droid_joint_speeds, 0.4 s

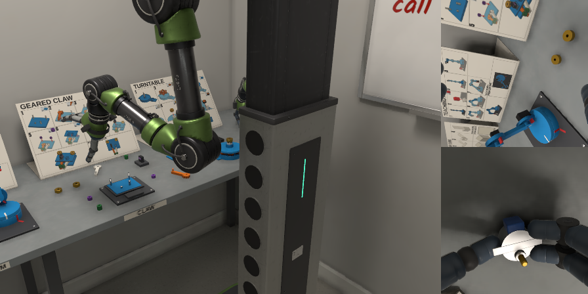R joints 32 30 47 17 -38 155, 612 -524 8, 0 0 -100, -96 27 0, 22, tips 0 -20 128, 12 19 130, -12 19 130. L joints 19 -16 133 1 -100 -4, 464 340 222, 80 21 -56, -54 -14 -83, 126, tips 0 75 145, 12 -74 147, -12 -74 147. Torso joints 675. Base. Camera -733 751 692, 70 -59 -39, -65 -76 -1

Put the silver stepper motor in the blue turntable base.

[0.00, 0.00, 0.00, 0.00, 0.00, 0.00, 0.79, 0.000, -0.013, 0.003, 0.000, 0.013, 0.004, 0.000, 0.011, 0.002, 0.00, 0.00, 0.00, 0.00, 0.00, 0.00, 0.00, 0.000, 0.000, 0.000, 0.000, 0.000, 0.000, 0.000, 0.000, 0.000, 0.000, 0.000, 0.000, 0.000]
